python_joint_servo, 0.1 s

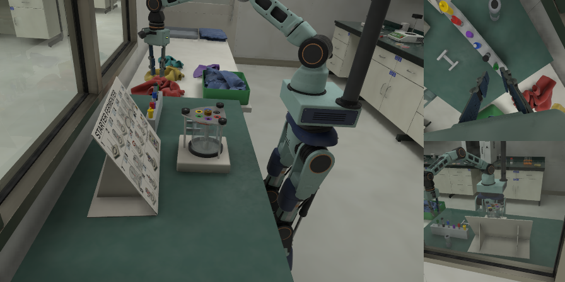R joints 31 55 20 58 -17 71 -77, 633 -230 197, -1 1 -100, 91 -42 -1, 33. Torso joints 458. Base. Camera 478 1139 642, -7 -86 -50, -100 4 8
arm.servo_j([0.536, 0.953, 0.356, 1.012, -0.297, 1.231, -1.352])
arm.gripper.move(0.033)
torso.move(0.458)
base.move(0.000, 0.000, 0.000)

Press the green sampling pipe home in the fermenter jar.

arm.servo_j([0.533, 0.963, 0.351, 1.008, -0.304, 1.216, -1.354])
